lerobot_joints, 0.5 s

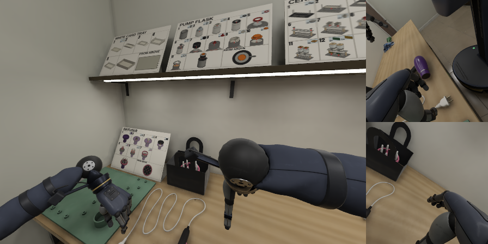R joints 114 7 -84 106 -102 98 -82, 434 76 235, 0 0 -100, 100 0 0, 96, tips 15 -12 123, 21 106 124, 4 106 125, -13 107 122, -28 104 102. L joints 126 114 -112 121 119 -92 -65, 281 404 96, 0 -1 -100, -19 98 -1, 26, tips 15 -19 124, 16 -76 125, 6 -44 74, -10 -40 66, -22 -39 60. Torso joints 578. Base. Head 32 14. Camera 129 49 540, 83 51 -25, 52 -85 0
{"right_j1.pos": 113.6, "right_j2.pos": 7.2, "right_j3.pos": -83.8, "right_j4.pos": 106.5, "right_j5.pos": -101.5, "right_j6.pos": 98.0, "right_j7.pos": -82.2, "right_grip.pos": 100, "right_thumb_x.pos": 14.9, "right_thumb_y.pos": -12.0, "right_thumb_z.pos": 123.1, "right_index_x.pos": 21.1, "right_index_y.pos": 105.7, "right_index_z.pos": 124.2, "right_middle_x.pos": 3.9, "right_middle_y.pos": 106.2, "right_middle_z.pos": 125.3, "right_ring_x.pos": -12.6, "right_ring_y.pos": 106.7, "right_ring_z.pos": 121.6, "right_little_x.pos": -28.2, "right_little_y.pos": 104.4, "right_little_z.pos": 102.2, "left_j1.pos": 125.8, "left_j2.pos": 114.1, "left_j3.pos": -111.8, "left_j4.pos": 120.6, "left_j5.pos": 118.7, "left_j6.pos": -92.3, "left_j7.pos": -64.7, "left_grip.pos": 27, "left_thumb_x.pos": 15.0, "left_thumb_y.pos": -18.7, "left_thumb_z.pos": 124.1, "left_index_x.pos": 15.5, "left_index_y.pos": -75.5, "left_index_z.pos": 125.3, "left_middle_x.pos": 6.2, "left_middle_y.pos": -43.6, "left_middle_z.pos": 74.5, "left_ring_x.pos": -10.1, "left_ring_y.pos": -40.4, "left_ring_z.pos": 66.2, "left_little_x.pos": -21.6, "left_little_y.pos": -39.0, "left_little_z.pos": 59.8, "t1.pos": 577.7, "forward.pos": 0.0, "left.pos": 0.0, "turn_left.pos": 0.0, "pan.pos": 31.6, "tilt.pos": 14.3}

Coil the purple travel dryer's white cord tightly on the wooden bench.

{"right_j1.pos": 113.6, "right_j2.pos": 7.2, "right_j3.pos": -83.8, "right_j4.pos": 106.5, "right_j5.pos": -101.6, "right_j6.pos": 98.0, "right_j7.pos": -82.2, "right_grip.pos": 100, "right_thumb_x.pos": 14.9, "right_thumb_y.pos": -11.9, "right_thumb_z.pos": 123.1, "right_index_x.pos": 21.1, "right_index_y.pos": 105.6, "right_index_z.pos": 124.3, "right_middle_x.pos": 3.9, "right_middle_y.pos": 106.2, "right_middle_z.pos": 125.3, "right_ring_x.pos": -12.6, "right_ring_y.pos": 106.7, "right_ring_z.pos": 121.6, "right_little_x.pos": -28.2, "right_little_y.pos": 104.3, "right_little_z.pos": 102.2, "left_j1.pos": 124.7, "left_j2.pos": 116.2, "left_j3.pos": -115.7, "left_j4.pos": 121.0, "left_j5.pos": 115.8, "left_j6.pos": -89.5, "left_j7.pos": -68.1, "left_grip.pos": 27, "left_thumb_x.pos": 15.2, "left_thumb_y.pos": -18.6, "left_thumb_z.pos": 124.0, "left_index_x.pos": 15.5, "left_index_y.pos": -75.6, "left_index_z.pos": 125.2, "left_middle_x.pos": 6.2, "left_middle_y.pos": -43.7, "left_middle_z.pos": 74.8, "left_ring_x.pos": -10.2, "left_ring_y.pos": -40.4, "left_ring_z.pos": 66.4, "left_little_x.pos": -21.4, "left_little_y.pos": -39.1, "left_little_z.pos": 59.8, "t1.pos": 578.1, "forward.pos": 0.2, "left.pos": 0.0, "turn_left.pos": 0.0, "pan.pos": 31.6, "tilt.pos": 14.3}
